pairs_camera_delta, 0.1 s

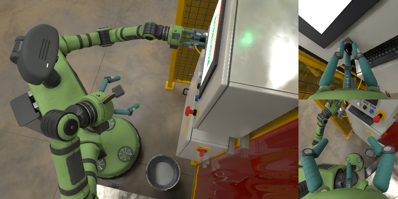R -81 -10 668, 50 -29 81, 82 47 -34, 102. L 229 -258 943, 97 20 -11, -21 97 -15, 23. Camera 2163, -3 -36 -93

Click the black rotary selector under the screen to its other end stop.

R: position x=+0 y=+1 z=+0 | L: position x=+0 y=+0 z=+0 rotation rx=+20.6 ry=+4.3 rz=-2.9 grip=-23
